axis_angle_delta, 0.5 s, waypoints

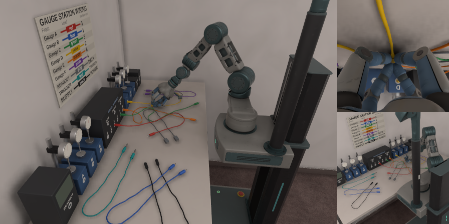R 530 -254 882, 65 10 -75, 41 78 47, 6, tips 0 -16 155, 16 0 155, 0 9 152, -8 0 152. Base. Camera 287 956 1566, 11 -85 -52, -99 -13 0

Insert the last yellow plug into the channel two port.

position: 0.9 1.1 4.0; rotation: 0.34 0.13 -0.93 0.8; gripper: 0.0; thumb: 0.0 1.3 -0.6; index: -2.1 0.0 -1.1; middle: 0.0 -1.3 -0.8; ring: 1.3 0.0 -0.8
base: 0.0 0.0 0.0
